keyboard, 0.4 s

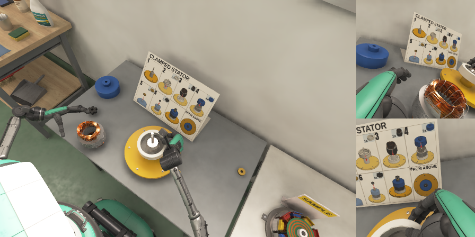R 20 809 386, -49 73 47, 80 17 58, 8, tips 16 31 124, 22 53 125, 5 54 126, -13 52 121, -28 50 109. L -401 841 453, 74 51 -44, -54 6 -84, 96, tips 15 29 113, 21 -122 114, 4 -123 115, -13 -124 111, -29 -119 90. Base. Camera 932, 8 85 52, 100 -10 0

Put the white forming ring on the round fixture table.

R> f36 x8
